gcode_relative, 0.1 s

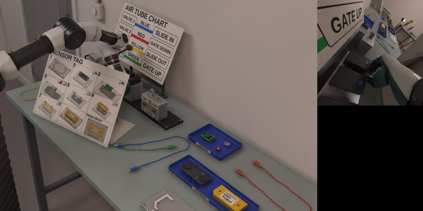R 433 -583 923, 0 -1 -100, -79 -61 0, 6, tips 13 36 124, 23 56 124, 6 57 125, -10 43 56, -22 42 51. Base. Camera -1101 -814 1858, 84 4 -54, 7 -100 4

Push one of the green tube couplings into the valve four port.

G91 G1 X1.9 Y-1.9 Z0.8 A0.0 B-0.1 C-1.1 S0.0
